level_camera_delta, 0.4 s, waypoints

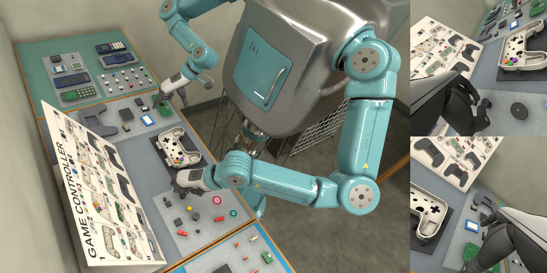R -22 687 718, 0 100 -1, -97 0 -23, 72, tips 15 -12 123, 15 105 124, 6 44 74. L 57 716 386, 0 100 0, 98 0 -19, 5, tips 18 -32 106, 18 -62 108, 7 -43 74. Base. Camera 756, 12 76 64, 99 -15 0

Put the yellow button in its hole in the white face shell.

Rt500500500i500500500m500500500 L508511454500504500501t500500500i500500500m500500500 B500500500
